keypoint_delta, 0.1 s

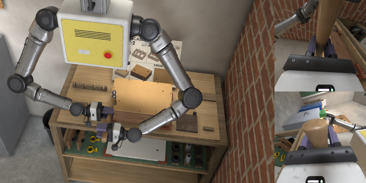R -122 1183 850, -99 0 12, 1 -100 2, 46. L -71 1186 961, 99 0 -12, 0 100 -1, 26. Base. Camera 1416, 4 73 69, 100 -5 0

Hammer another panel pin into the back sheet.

R500500501500460500500540498 L500499500500474500499527499 B500500500
